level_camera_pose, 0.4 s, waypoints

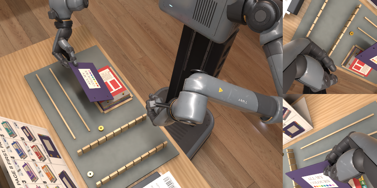R -191 929 745, 63 40 -67, -65 74 -18, 0, tips 16 40 123, 24 54 125, 6 54 124, -13 42 57. L 86 834 537, -30 36 88, 5 -92 39, 5, tips 17 -36 124, 24 -58 124, 6 -58 124, -14 -58 121. Camera 1091, 5 83 56, 100 -6 0
R452732436563540433435574482000t500500500i500500500m500500500r500500500 L521708384470536588505408539005t500500500i500500500m500500500r500500500

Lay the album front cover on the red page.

R458738443570536439453588497000t507534482i498481491m500486492r500499500 Lt501499500i500501500
